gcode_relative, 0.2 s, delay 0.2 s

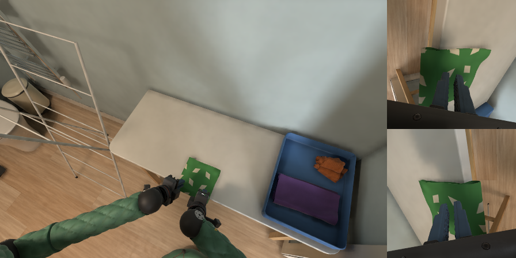R 519 61 48, 63 11 -77, -78 0 -63, 10. L 518 172 48, 62 -18 -77, 78 0 63, 10. Base. Camera 368 -44 953, 41 27 -87, 43 -90 -8

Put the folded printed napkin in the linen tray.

T1 G91 G1 X-13.4 Y0.2 Z2.9 A-1.0 B-5.6 C-0.6 S20.4
T2 G91 G1 X-13.0 Y-0.5 Z2.7 A-1.0 B-5.4 C-1.3 S19.8
